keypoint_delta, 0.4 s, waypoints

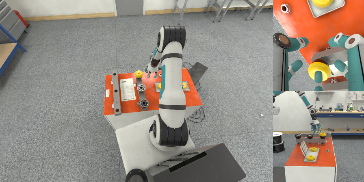R 146 851 718, 0 98 20, -96 6 -28, 71, tips 0 -44 146, 42 -13 146, 25 35 146, -26 36 146, -41 -13 146. Base. Camera 1062, 0 85 52, 100 0 0

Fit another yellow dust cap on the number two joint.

R583517458517497489502500516t500500500i501500500m500501500r500500500l500500500 B500500500
